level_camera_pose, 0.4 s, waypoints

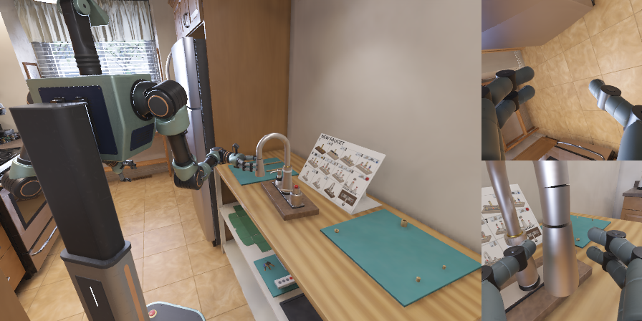R 62 420 1011, 87 5 -50, -50 1 -87, 56, tips 0 -37 145, 12 36 146, -12 36 146. L -656 531 1212, 16 74 65, -11 67 -73, 60, tips 0 39 145, 12 -38 146, -12 -38 146. Base. Camera 1498, -2 37 93, 100 5 0
R515605503587505450450501413056t500500500i500500500m500500500 L336633553516574565489567427060t500500500i500500500m500500500 B500500500

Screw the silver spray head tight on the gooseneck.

R516605503587505450450501413050t500505500i500495500m500495500
